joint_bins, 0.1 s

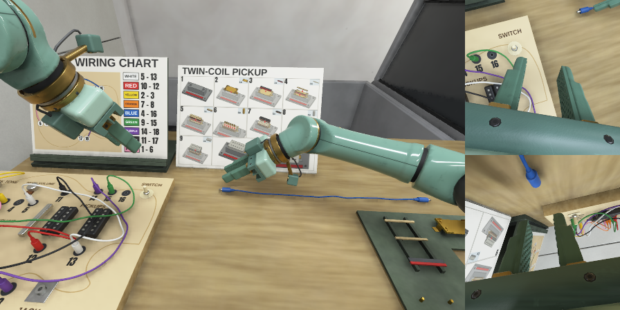R joints 90 42 -83 83 -74 51 -61, 632 -103 61, 26 77 -58, -95 32 0, 25. L joints 117 37 -83 99 121 -91 47, 572 97 213, 36 -34 -87, -69 -72 0, 35. Torso joints 245. Base. Head -12 34. Camera 193 -18 418, 81 -17 -56, -21 -98 0

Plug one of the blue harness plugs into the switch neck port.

126 127 129 126 129 129 125 59 128 128 128 128 128 128 128 82 128 128 128 128 128 128
